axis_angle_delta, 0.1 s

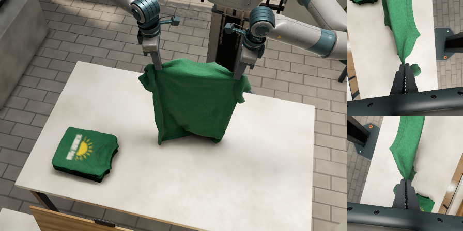R 623 -120 414, -3 11 -99, 95 32 1, 3. L 554 156 409, 1 -13 -99, -98 -18 1, 3. Base. Camera 1409 252 1405, -51 -20 -84, -37 93 0

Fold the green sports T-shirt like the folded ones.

right position: -2.6 0.3 5.1; rotation: 0.09 0.03 -0.99 11.1; gripper: 0.0
left position: 1.6 1.3 5.4; rotation: -0.10 -0.06 -0.99 6.0; gripper: 0.1
